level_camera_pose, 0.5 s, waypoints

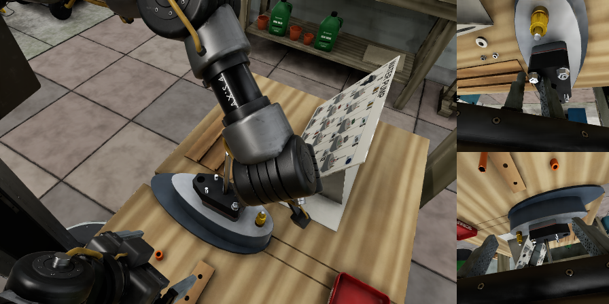R -85 476 158, 35 81 47, -80 0 60, 110. L 64 523 325, -24 88 40, -86 0 -51, 22. Base. Camera 1468, 4 77 63, 100 -5 0
R479619289535581547420500560110 L516631331476588540414500449022 B500500500

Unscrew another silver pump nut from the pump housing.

L516631331476588540414500450000
